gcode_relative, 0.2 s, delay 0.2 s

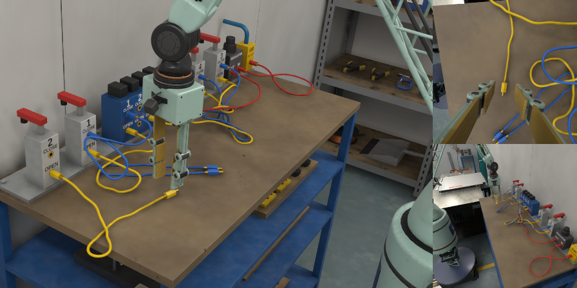R 647 150 69, 0 0 -100, 98 -21 0, 50. Base. Camera -28 1145 823, 42 -77 -48, -85 -52 9

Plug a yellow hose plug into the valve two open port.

G91 G1 X-0.8 Y-0.7 Z-8.9 A0.0 B0.0 C0.0 S28.6
